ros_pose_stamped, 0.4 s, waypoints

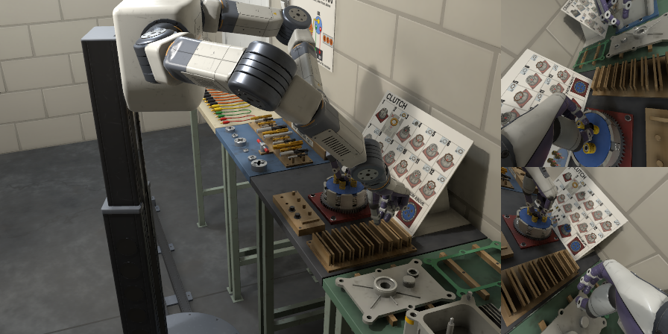R 567 -296 1022, 0 0 -100, 71 70 0, 10, tips 15 34 124, 23 59 125, 6 59 126, -10 40 66, -21 39 59. L 518 -6 978, 1 4 -100, -88 47 1, 1, tips 16 -35 124, 16 -58 125, 7 -44 65, -10 -41 58, -21 -40 52. Base. Camera 291 -1412 1746, -2 89 -46, 100 1 -2
right_pose: {position: {x: 0.5669, y: -0.2959, z: 1.0215}, orientation: {x: -0.388, y: -0.922, z: 0.000, w: 0.000}}
right_gripper: {position: 0.0100}
right_thumb: {thumb_x: 0.0153, thumb_y: 0.0342, thumb_z: 0.1244}
right_index: {index_x: 0.0232, index_y: 0.0592, index_z: 0.1250}
right_middle: {middle_x: 0.0060, middle_y: 0.0593, middle_z: 0.1256}
right_ring: {ring_x: -0.0101, ring_y: 0.0400, ring_z: 0.0660}
right_little: {little_x: -0.0214, little_y: 0.0392, little_z: 0.0593}
left_pose: {position: {x: 0.5184, y: -0.0056, z: 0.9779}, orientation: {x: -0.515, y: 0.857, z: 0.015, w: 0.013}}
left_gripper: {position: 0.0007}
left_thumb: {thumb_x: 0.0160, thumb_y: -0.0352, thumb_z: 0.1235}
left_index: {index_x: 0.0158, index_y: -0.0578, index_z: 0.1251}
left_middle: {middle_x: 0.0065, middle_y: -0.0441, middle_z: 0.0652}
left_ring: {ring_x: -0.0097, ring_y: -0.0407, ring_z: 0.0576}
left_little: {little_x: -0.0214, little_y: -0.0402, little_z: 0.0524}
base: {forward: 0.0000, left: 0.0000, turn_left: 0.000}

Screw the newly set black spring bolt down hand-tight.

right_pose: {position: {x: 0.5669, y: -0.2964, z: 1.0216}, orientation: {x: -0.388, y: -0.922, z: -0.003, w: -0.002}}
right_thumb: {thumb_x: 0.0152, thumb_y: 0.0347, thumb_z: 0.1243}
right_ring: {ring_x: -0.0101, ring_y: 0.0400, ring_z: 0.0655}
right_little: {little_x: -0.0207, little_y: 0.0393, little_z: 0.0588}
left_pose: {position: {x: 0.5188, y: -0.0063, z: 0.9775}, orientation: {x: -0.515, y: 0.857, z: 0.013, w: 0.009}}
left_gripper: {position: 0.0061}
left_thumb: {thumb_x: 0.0155, thumb_y: -0.0305, thumb_z: 0.1237}
left_index: {index_x: 0.0157, index_y: -0.0627, index_z: 0.1254}
left_middle: {middle_x: 0.0065, middle_y: -0.0441, middle_z: 0.0672}
left_ring: {ring_x: -0.0097, ring_y: -0.0397, ring_z: 0.0586}
left_little: {little_x: -0.0214, little_y: -0.0392, little_z: 0.0534}
